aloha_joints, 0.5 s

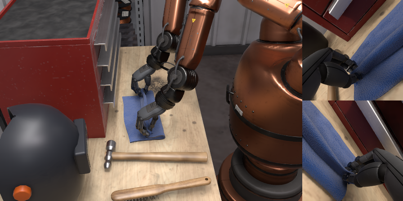R joints 13 61 16 110 -147 35 120, 517 -85 27, 0 0 -100, 99 16 0, 2, tips 13 33 105, 19 47 106, 3 48 105, -11 44 103. L joints -47 80 -52 115 -19 -28 62, 499 111 26, 0 1 -100, -99 -16 -1, 4, tips 13 -33 104, 18 -49 104, 4 -50 105, -11 -47 102. Torso joints 268. Camera 491 863 732, 0 -79 -62, -100 3 -3
[-0.812, 1.403, -0.906, 2.004, -0.331, -0.481, 1.090, 0.04, 0.013, -0.033, 0.104, 0.018, -0.049, 0.104, 0.004, -0.050, 0.105, -0.011, -0.047, 0.102, 0.218, 1.064, 0.276, 1.924, -2.560, 0.604, 2.088, 0.03, 0.013, 0.033, 0.105, 0.019, 0.047, 0.106, 0.003, 0.048, 0.105, -0.011, 0.044, 0.103, 0.268]

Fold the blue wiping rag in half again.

[-0.812, 1.402, -0.906, 2.005, -0.331, -0.481, 1.090, 0.38, 0.013, -0.018, 0.104, 0.018, -0.061, 0.105, 0.004, -0.062, 0.105, -0.011, -0.061, 0.102, 0.218, 1.065, 0.275, 1.923, -2.560, 0.603, 2.088, 0.38, 0.013, 0.018, 0.104, 0.017, 0.061, 0.105, 0.003, 0.061, 0.105, -0.010, 0.061, 0.102, 0.268]
